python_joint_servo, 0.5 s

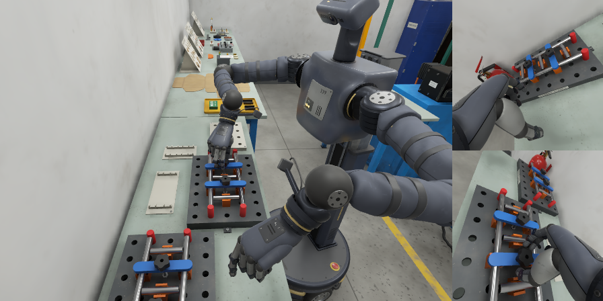R joints 80 30 -86 113 60 -62 38, 481 22 953, 0 0 -100, 65 76 0, 44, tips 14 17 124, 24 77 125, 6 77 126, -10 40 66, -21 39 59. L joints 71 79 -61 96 77 -65 18, 552 467 1032, 0 0 -100, -100 -1 0, 54, tips 15 0 124, 15 -94 126, 6 -43 74, -10 -40 66, -22 -39 59. Torso joints 687. Base. Camera 698 717 1504, -25 -78 -57, -95 30 1
right.servo_j([1.397, 0.522, -1.500, 1.968, 1.040, -1.079, 0.665])
right.gripper.move(0.044)
right.move_thumb(0.014, 0.017, 0.124)
right.move_index(0.024, 0.077, 0.125)
right.move_middle(0.006, 0.077, 0.126)
right.move_ring(-0.010, 0.040, 0.066)
right.move_little(-0.021, 0.039, 0.059)
left.servo_j([1.232, 1.382, -1.056, 1.682, 1.339, -1.137, 0.312])
left.gripper.move(0.054)
left.move_thumb(0.015, 0.000, 0.124)
left.move_index(0.015, -0.094, 0.126)
left.move_middle(0.006, -0.043, 0.074)
left.move_ring(-0.010, -0.040, 0.066)
left.move_little(-0.022, -0.039, 0.059)
torso.move(0.687)
base.move(0.000, 0.000, 0.000)

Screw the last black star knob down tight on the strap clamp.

right.servo_j([1.397, 0.524, -1.501, 1.969, 1.041, -1.079, 0.664])
right.gripper.move(0.029)
right.move_thumb(0.015, 0.024, 0.124)
right.move_index(0.024, 0.068, 0.125)
right.move_middle(0.006, 0.067, 0.126)
left.move_index(0.015, -0.095, 0.126)
left.move_middle(0.006, -0.044, 0.074)
left.move_little(-0.021, -0.039, 0.059)
